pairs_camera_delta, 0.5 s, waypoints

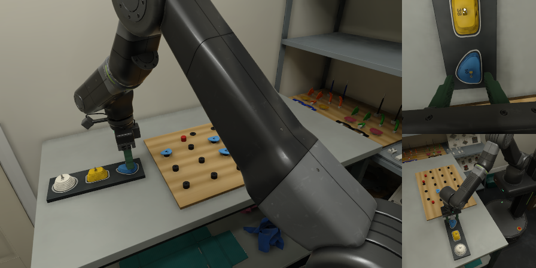R -220 78 783, 1 85 52, -36 -48 80, 49. Base. Camera 519, -2 -85 -52

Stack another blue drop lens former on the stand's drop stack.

position x=+95 y=-37 z=+6 rotation rx=+0.1 ry=-0.5 rz=-0.5 grip=+6 | base forward=+0 left=+0 turn_left=+0.0
